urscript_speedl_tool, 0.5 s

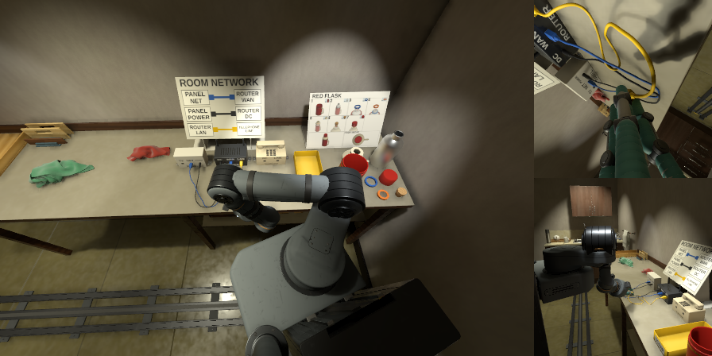R -185 828 444, -62 51 59, 37 86 -36, 18. Base. Camera 905, 0 84 55, 100 0 0

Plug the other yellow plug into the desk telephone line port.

speedl(in_tool([0.234, -0.021, 0.035, -0.01, 0.50, 0.29]), a=5)
rq_move(254)
set_base([0.000, 0.000, 0.000])
